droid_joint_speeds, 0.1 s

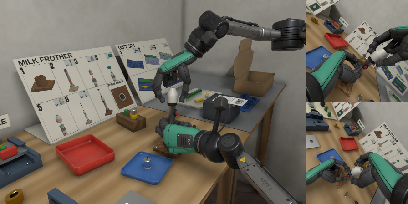R joints 83 28 -76 101 54 -71 43, 530 32 167, 0 1 -100, 87 50 0, 40, tips 17 20 124, 23 74 125, 5 75 126, -10 42 57, -22 42 53. L joints 4 21 -33 112 -44 -29 144, 527 36 89, 63 -76 -17, -77 -64 0, 16, tips 15 -32 124, 25 -63 125, 7 -63 125, -10 -42 56, -22 -41 51. Torso joints 239. Base. Camera 196 570 383, 56 -75 -34, -81 -59 -2

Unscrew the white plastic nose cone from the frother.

[0.00, 0.00, 0.00, 0.00, 0.00, 0.00, 0.00, 0.55, -0.001, 0.023, 0.006, 0.000, -0.011, 0.000, 0.000, 0.000, 0.000, 0.000, -0.001, 0.017, 0.000, 0.000, 0.000, 0.00, 0.00, 0.00, 0.00, 0.00, 0.00, 0.00, 0.99, 0.000, 0.000, 0.000, 0.000, 0.000, 0.000, 0.000, 0.000, 0.000, 0.000, 0.000, 0.000, 0.000, 0.000, 0.000, 0.000, 0.000, 0.000, 0.00]
